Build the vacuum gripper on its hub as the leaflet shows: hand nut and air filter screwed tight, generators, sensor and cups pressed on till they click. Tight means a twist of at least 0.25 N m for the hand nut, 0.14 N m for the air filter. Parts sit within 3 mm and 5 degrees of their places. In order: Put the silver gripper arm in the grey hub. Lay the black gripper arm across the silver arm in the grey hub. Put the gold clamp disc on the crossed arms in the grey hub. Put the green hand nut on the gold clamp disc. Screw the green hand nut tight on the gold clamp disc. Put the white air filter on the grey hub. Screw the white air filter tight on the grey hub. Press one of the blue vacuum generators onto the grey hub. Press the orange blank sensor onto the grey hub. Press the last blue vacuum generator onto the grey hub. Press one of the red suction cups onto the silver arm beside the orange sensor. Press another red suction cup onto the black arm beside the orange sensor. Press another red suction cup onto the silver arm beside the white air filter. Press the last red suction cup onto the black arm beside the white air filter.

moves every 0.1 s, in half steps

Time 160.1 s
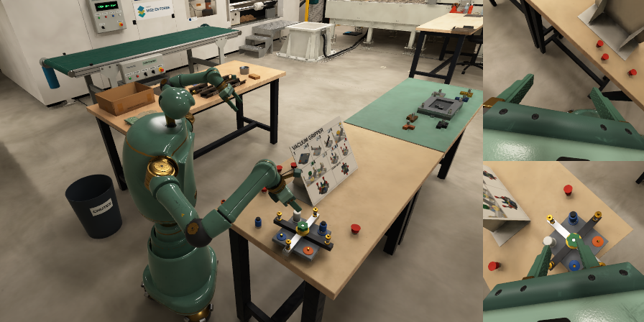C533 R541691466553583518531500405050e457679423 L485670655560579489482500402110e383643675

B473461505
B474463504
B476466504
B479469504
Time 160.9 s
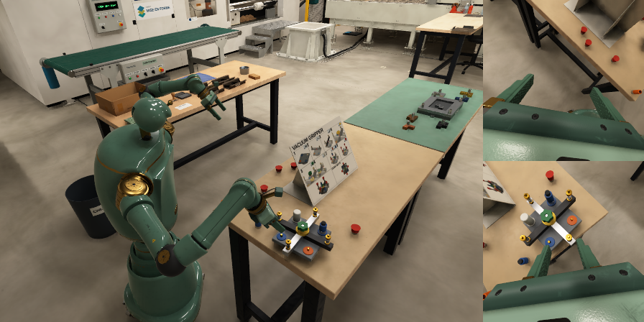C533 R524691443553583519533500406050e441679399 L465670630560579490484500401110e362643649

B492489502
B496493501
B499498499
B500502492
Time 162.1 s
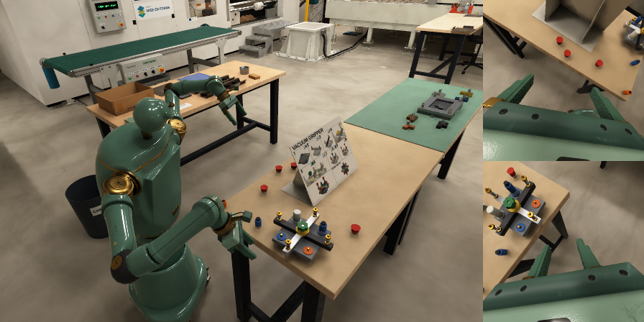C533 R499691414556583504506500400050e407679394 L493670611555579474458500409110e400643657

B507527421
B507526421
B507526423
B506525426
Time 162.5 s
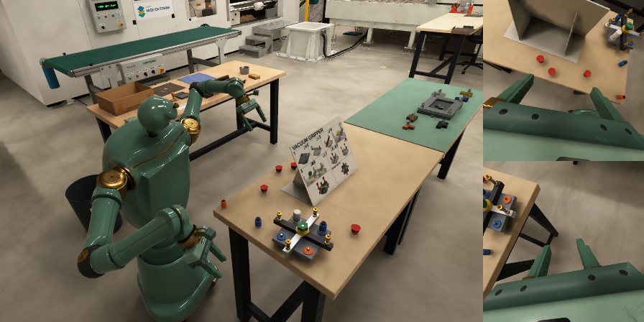C533 R475691398555583491483500402050e381679400 L515670591548579462438500422110e435643657

B506523431
B505520439
B504518448
B503514458
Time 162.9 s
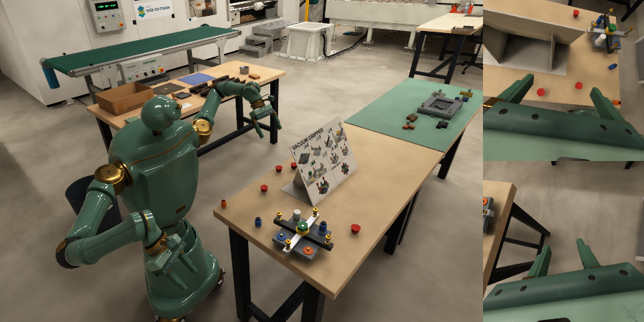C533 R453691390552583480465500406050e361679409 L529670571540579454424500435110e462643651

B503511468
B502507480
hold
hold
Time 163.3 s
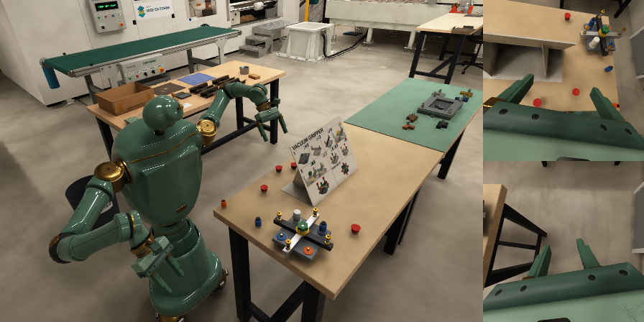C533 R445691388551583477459500409050e355679413 L533670564537579451420500440110e472643648

hold
hold
R500500500
hold
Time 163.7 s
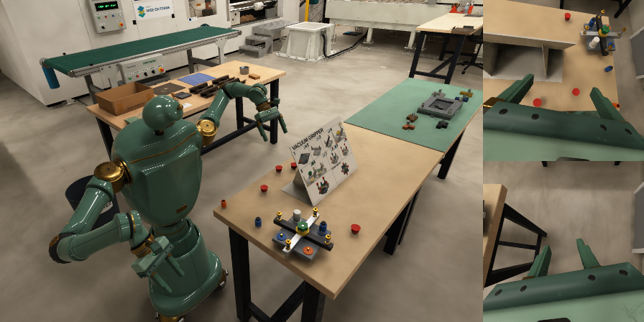C533 R445691388551583477459500409050e355679413 L533670564537579451420500440110e471643648

hold
L485510489500512500460
L472522474500528500460
L461536456502542500460
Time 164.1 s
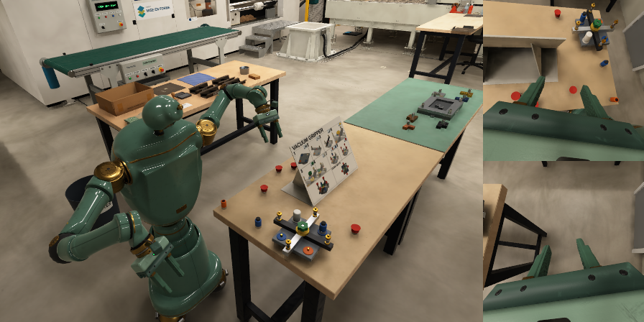C533 R445691388551583477459500409050e355679413 L529673560530579447413500451056e473645648

L455544442502554500476
L454550432500560502500
L456552430502564502500
L454552432502564500500
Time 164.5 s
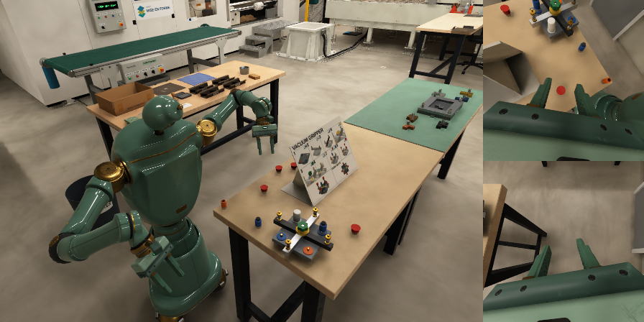C533 R445691388551583477459500409050e355679413 L519685545503580441400500495046e485651644

L448552435500564500500
L441552441500564500500
L433552448502564500500
L421552454502562500500
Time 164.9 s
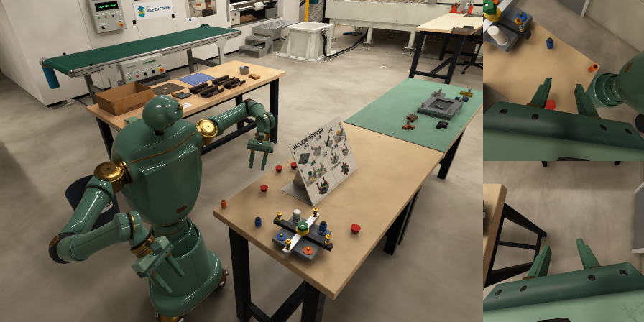C533 R445691388551583477459500409050e355679413 L506696533475581447409500542046e502662633

L412552463500562500500
L404552469500564498500
L402552471502562498500
L406550471502560500500e545564409
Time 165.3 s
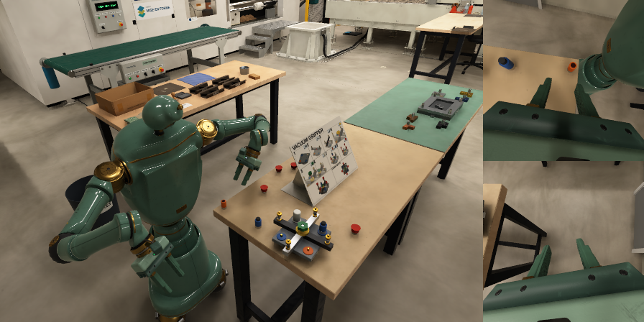C533 R445691388551583477459500409050e355679413 L485708525454581464438500579046e514677618

L416546473500558500500
L435536478500548498500
L455526483500534498500
L475518487500520500500
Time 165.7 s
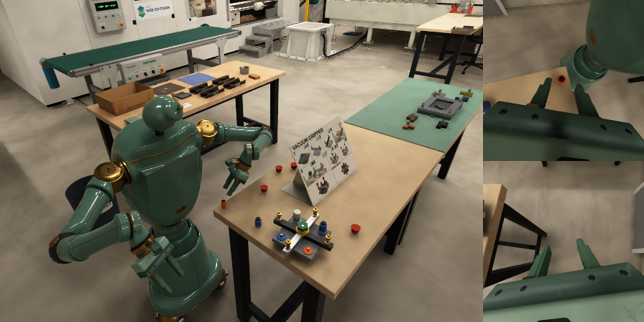C533 R445691388551583477459500409050e355679413 L472715521446582481467500594046e520687601

L488510493500512500500
L494504498
hold
hold
L500498500
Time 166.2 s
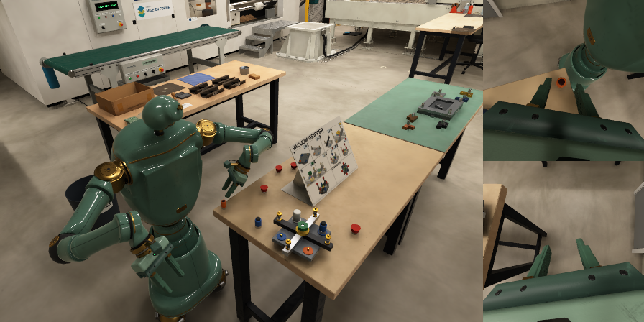C533 R445691388551583477459500409050e355679413 L471716520445582483470500595046e520688597

hold
hold
L492510498
L484524495
L478538493
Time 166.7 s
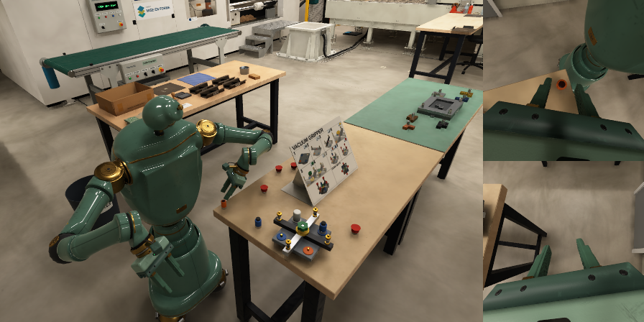C533 R445691388551583477459500409050e355679413 L469720519445582483470500595046e520690597

L480544493
L486546495
L492546496
L496536498
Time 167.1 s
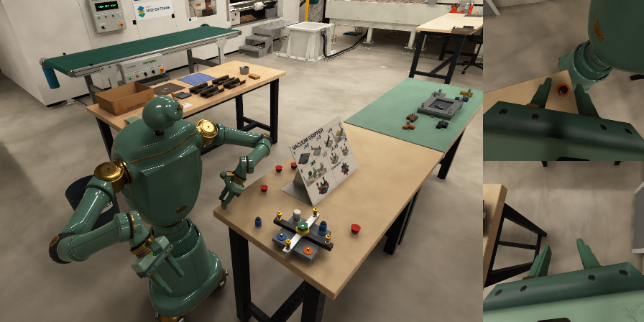C533 R445691388551583477459500409050e355679413 L466730518445582483470500595046e518694596

L498526500
hold
L500504502
hold
hold
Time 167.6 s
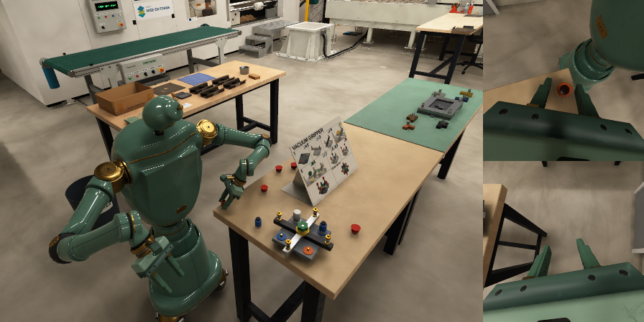C533 R445691388551583477459500409050e355679413 L466733518445582483470500595046e518696596

L500498500500500500460
L500498500500500500460
L498498500500500500462
hold
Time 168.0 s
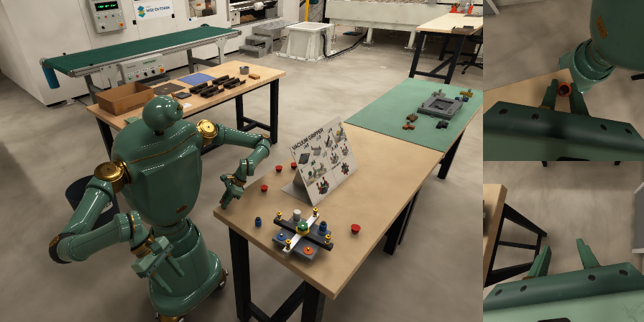C533 R445691388551583477459500409050e355679413 L467732518445582483470500595023e518696596

L500496502
L502480500500498500500
L504462496500496500500
L515458483500490500500
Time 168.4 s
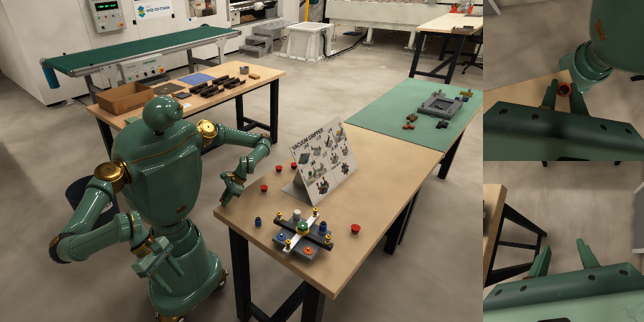C533 R445691388551583477459500409050e355679413 L467728518446582482468500595023e519694596

L527464474500484500500
L521478481500488500500
hold
L500498500
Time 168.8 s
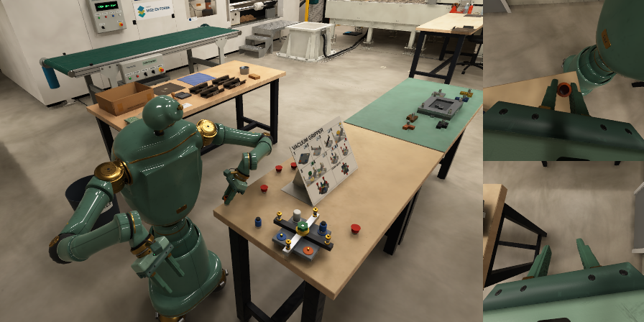C533 R445691388551583477459500409050e355679413 L471723514447582478461500592023e519693594

hold
L502498498500498500500
L517492483500490500500
L538484466500480500500
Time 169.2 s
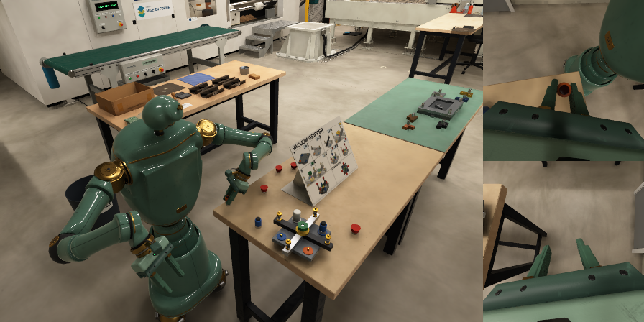C533 R445691388551583477459500409050e355679413 L474722511448582475457500590023e520693594

L563480444498464500500
L580476425498450500500
L589476417500442500500
L595474414500436500500
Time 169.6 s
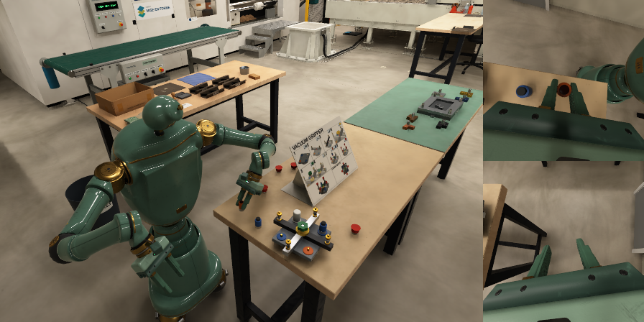C533 R445691388551583477459500409050e355679413 L491718495461582459427499568023e521692588

L595474416498432500500
L596474418498432498500
L594476421498432498500
L594476421500432500500
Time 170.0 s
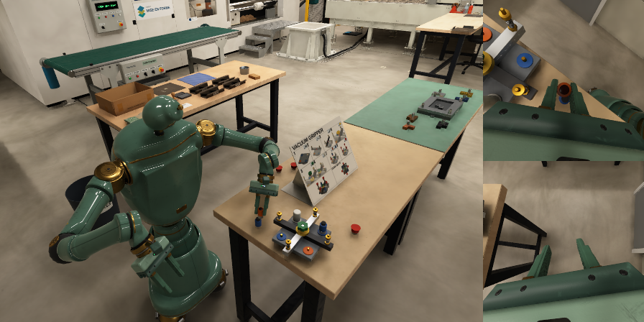C533 R445691388551583477459500409050e355679413 L512713478485582445403499525023e522691579

L596476422500432500500
L598474422500432498500e496488422
L600476420498434498500
L598480420498438498500
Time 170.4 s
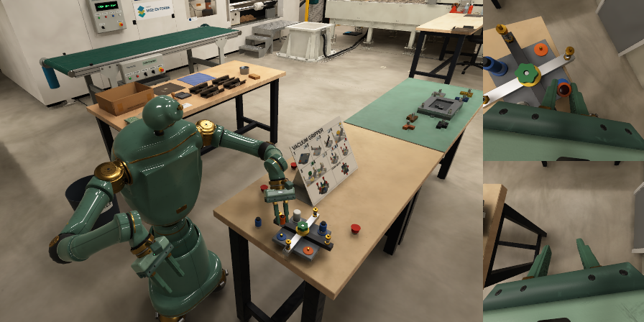C533 R445691388551583477459500409050e355679413 L533708461512582444403499477023e521688562

L590494427500446498500e485460417
L578508435500454498500e484454427
L556522457498468498500e485476449
L531532476498478498500e488496471
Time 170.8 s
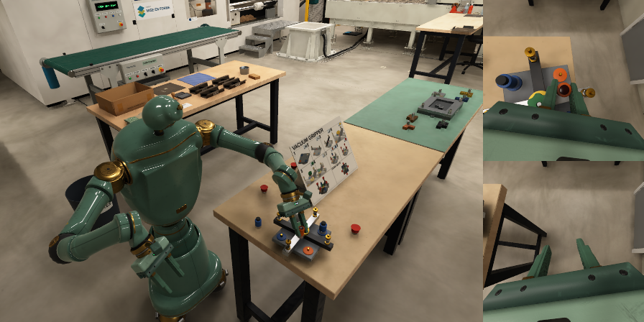C533 R445691387551583477459500409050e355679413 L548711449528582450414499450023e518680547

L514530491500488498500e493502488
L504518498e498500496
L498508500e500502502
Le502500502
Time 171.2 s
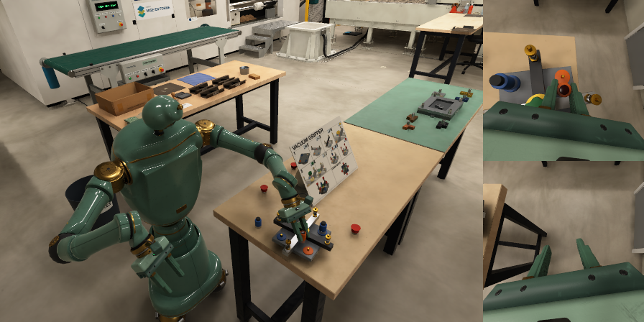C533 R445691388551583477459500409050e355679413 L549715448531582452415500447023e517681545

hold
hold
hold
L500498502
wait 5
L498498500
hold
hold
hold
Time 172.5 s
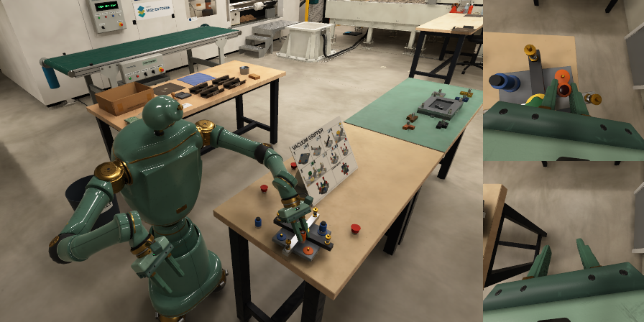C533 R445691388551583477459500409050e355679413 L549715448531582452415500447023e517680545

L504498494
L509498485
L515500479
L517500477
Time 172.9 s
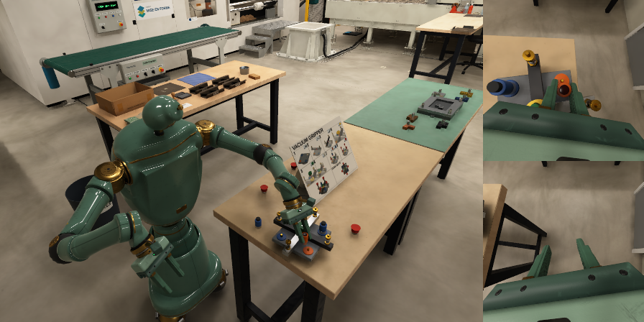C533 R445691388551583477459500409050e355679413 L551715445530582452415500447023e516680541

L515500477
L511500481
L505504490
L502508498
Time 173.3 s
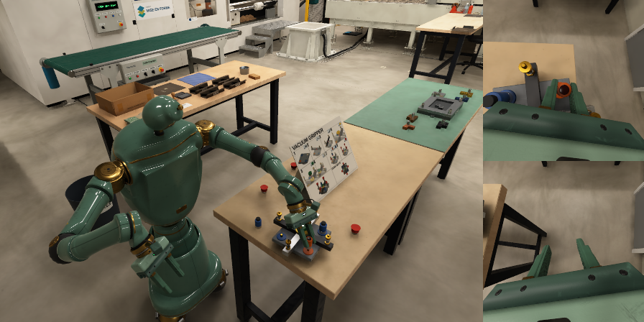C533 R445691387551583477459500409050e355679413 L553715441530582452415500447023e513678536

L500512502
L500512502
L498512502
L498514502
